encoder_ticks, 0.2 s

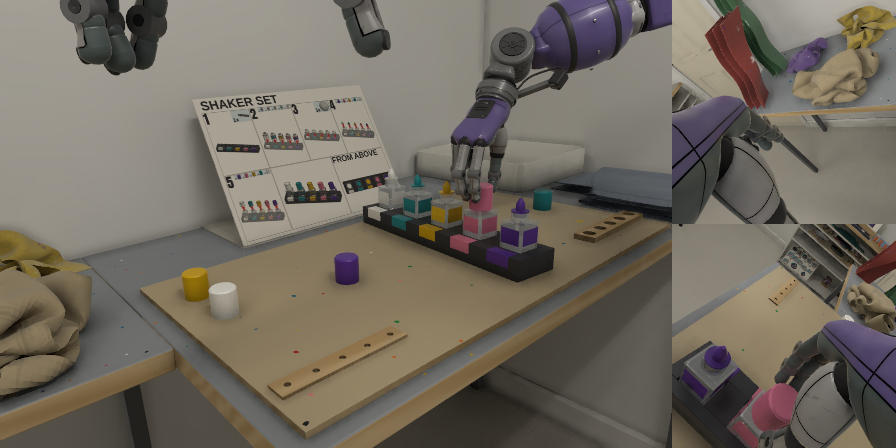R joints 125 67 -116 96 -53 52 116, 479 -262 117, 0 -1 -100, 25 97 -1, 46, tips 15 16 124, 23 77 126, 6 77 125, -10 40 65. L joints 103 77 -45 127 73 -102 60, 430 329 332, 0 1 -100, -94 -34 0, 96, tips 15 12 123, 21 -106 124, 4 -106 125, -13 -107 122. Torso joints 439. Base. Camera 261 528 318, 50 -81 -30, -86 -51 -5
3471,2805,729,3136,1440,2637,3363,46,15,16,124,23,77,126,6,77,125,-10,40,65,3218,2924,1536,3490,2873,882,2729,96,15,12,123,21,-106,124,4,-106,125,-13,-107,122,439,0,0,2048

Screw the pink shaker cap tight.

3416,2705,785,2987,1517,2855,3060,46,16,16,124,23,78,126,6,77,126,-10,40,66,3217,2925,1536,3490,2874,883,2729,96,15,12,123,21,-106,124,4,-106,125,-13,-107,122,439,0,0,2048
